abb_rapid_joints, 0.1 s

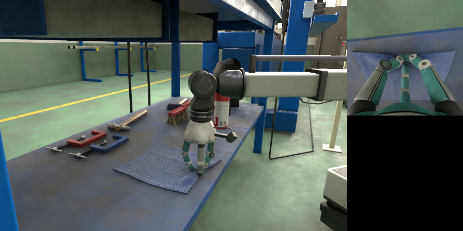R joints -74 175 175 0 -90 -25, 263 759 342, -1 0 -100, -16 99 0, 6, tips 0 -6 149, 6 3 149, -17 10 147. Torso joints 106. Camera -339 1044 685, 91 -31 -27, -32 -95 1
MoveAbsJ [-74.2,175.4,175.4,0.3,-90.5,-24.8], vmax, fine, tool0;
g_MoveTo 5.7;
Set_thumb [0.0,-5.9,149.0];
Set_index [6.3,2.6,148.9];
Set_middle [-17.1,9.9,146.6];
Set_torso [105.7];

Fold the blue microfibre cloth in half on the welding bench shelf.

MoveAbsJ [-73.9,177.7,177.8,-0.1,-90.1,-25.0], vmax, fine, tool0;
g_MoveTo 0.2;
Set_thumb [0.0,0.3,146.4];
Set_index [-0.1,0.2,146.9];
Set_middle [-13.2,7.9,146.6];
Set_torso [104.5];
